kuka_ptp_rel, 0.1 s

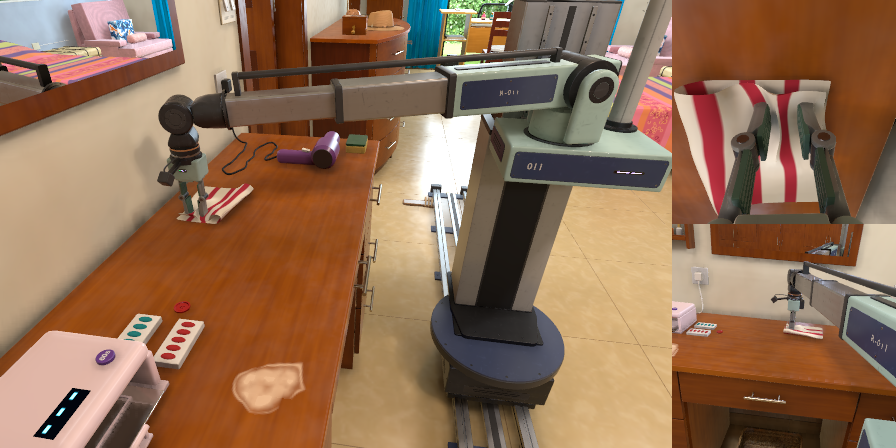R joints 73 87 221 211 0 -86 -74, 304 -854 20, 0 -1 -100, 1 -100 1, 23. Torso joints 587. Base. Camera 1110 -388 505, -85 -13 -52, -16 99 1

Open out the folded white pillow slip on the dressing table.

PTP_REL {A1 0.02, A2 0.07, A3 -0.2, A4 -0.2, A5 0.07, A6 -0.03, A7 0.00}
GRIP(13.3)
